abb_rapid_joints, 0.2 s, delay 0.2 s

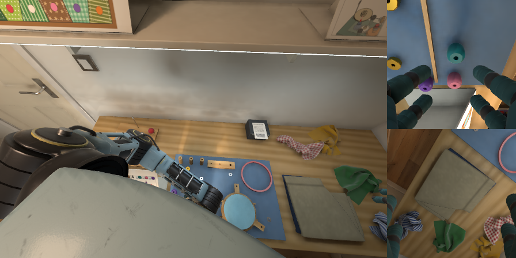R joints 84 94 -86 113 90 -88 -41, 377 -441 412, 0 0 -100, 50 87 1, 112, tips 19 -66 131, 19 66 131, -19 66 131, -19 -66 131. L joints 31 20 -101 99 36 -93 116, 165 83 101, -13 32 -94, -92 -39 -1, 43, tips 19 30 131, 19 -29 131, -19 -30 131, -19 30 131. Torso joints 934. Base. Head 29 57. Camera 113 31 840, 47 26 -84, 48 -88 0
T_ROB_R: MoveAbsJ [84.2,94.2,-85.9,113.1,89.8,-88.0,-41.3], vmax, fine, tool0;
T_ROB_R: g_MoveTo 111.7;
T_ROB_R: Set_thumb [18.6,-65.9,131.1];
T_ROB_R: Set_index [18.6,65.7,131.2];
T_ROB_R: Set_middle [-18.6,65.7,131.2];
T_ROB_R: Set_ring [-18.6,-65.7,131.2];
T_ROB_L: MoveAbsJ [30.6,19.8,-101.1,99.1,36.0,-93.5,116.4], vmax, fine, tool0;
T_ROB_L: g_MoveTo 43.3;
T_ROB_L: Set_thumb [18.8,30.0,131.4];
T_ROB_L: Set_index [18.6,-29.5,131.4];
T_ROB_L: Set_middle [-18.6,-29.8,131.0];
T_ROB_L: Set_ring [-18.6,29.8,131.3];
Set_torso [933.7];
Set_base [0.0,0.0,0.0];
Set_head [28.6,57.3];

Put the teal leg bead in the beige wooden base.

T_ROB_R: MoveAbsJ [84.2,94.2,-85.9,113.1,89.8,-87.9,-41.3], vmax, fine, tool0;
T_ROB_L: MoveAbsJ [29.4,19.7,-101.8,97.1,34.9,-91.3,116.1], vmax, fine, tool0;
T_ROB_L: g_MoveTo 44.0;
T_ROB_L: Set_thumb [18.8,29.9,131.4];
T_ROB_L: Set_index [18.6,-29.2,131.5];
T_ROB_L: Set_middle [-18.6,-29.9,131.0];
T_ROB_L: Set_ring [-18.6,29.5,131.3];
Set_base [-0.1,0.0,0.0];
Set_head [28.6,57.2];
